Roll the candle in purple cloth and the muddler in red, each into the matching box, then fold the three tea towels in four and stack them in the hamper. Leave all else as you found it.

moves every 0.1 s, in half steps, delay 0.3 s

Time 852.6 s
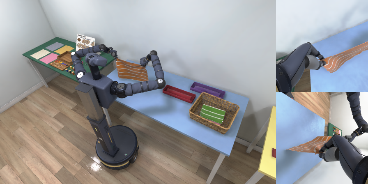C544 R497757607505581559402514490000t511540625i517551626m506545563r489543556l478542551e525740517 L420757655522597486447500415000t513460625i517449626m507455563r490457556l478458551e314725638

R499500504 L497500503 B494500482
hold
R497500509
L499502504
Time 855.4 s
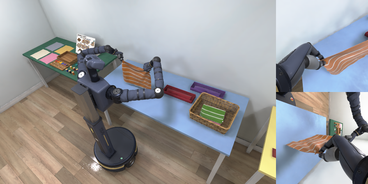C544 R504757586513581557401514503000t511540625i517551626m506545563r489543556l478542551e518740488 L434757644520597483436500423000t513460625i517449626m507455563r490457556l478458551e329725642

hold
hold
hold
hold
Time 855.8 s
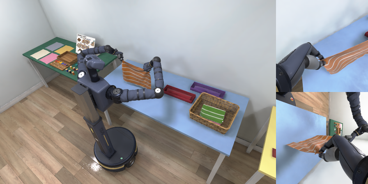C544 R504757586513581557401514503000t511540625i517551626m506545563r489543556l478542551e518740488 L434757644520597483436500423000t513460625i517449626m507455563r490457556l478458551e329725642

hold
hold
hold
hold
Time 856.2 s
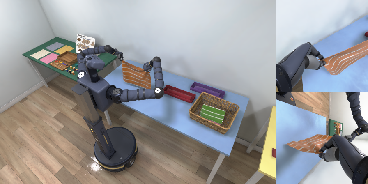C544 R504757586513581557401514503000t511540625i517551626m506545563r489543556l478542551e518740488 L434757644520597483436500423000t513460625i517449626m507455563r490457556l478458551e329725642

hold
hold
hold
hold
